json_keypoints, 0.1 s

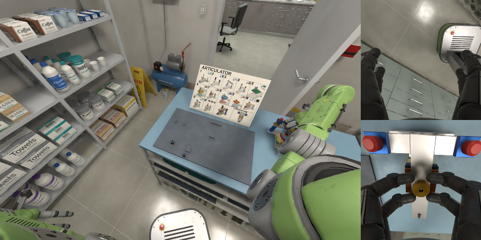R 394 -666 111, 0 0 -100, -48 -88 0, 16, tips 18 -16 131, 18 16 130, -18 16 131, -18 -16 130. L 202 461 87, 0 0 -100, 0 -100 0, 126, tips 18 74 147, 18 -74 147, -18 -74 147, -18 74 147. Base. Head -10 50. Camera 108 -15 691, 63 -11 -77, -17 -98 0
{"right": {"points": [393.9, -666.1, 231.0, 402.3, -650.3, 111.0, 385.2, -681.4, 110.9], "thumb": [18.5, -15.9, 130.7], "index": [18.4, 15.6, 130.5], "middle": [-18.4, 16.0, 130.7], "ring": [-18.4, -16.2, 130.2]}, "left": {"points": [202.5, 461.1, 206.7, 202.3, 388.0, 86.7, 202.3, 534.1, 86.7], "thumb": [18.4, 74.0, 146.6], "index": [18.4, -74.1, 146.5], "middle": [-18.4, -74.1, 146.5], "ring": [-18.4, 74.1, 146.5]}, "base": [0.0, 0.0, 0.000], "head": [-0.174, 0.877]}

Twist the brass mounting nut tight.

{"right": {"points": [393.8, -666.1, 230.7, 401.5, -651.8, 110.7, 385.8, -680.0, 110.7], "thumb": [18.5, -12.9, 130.7], "index": [18.4, 12.6, 130.5], "middle": [-18.4, 13.0, 130.7], "ring": [-18.4, -14.2, 130.2]}, "left": {"points": [202.6, 461.0, 206.7, 202.3, 387.9, 86.8, 202.3, 534.0, 86.7]}, "base": [-0.1, -0.2, 0.000]}
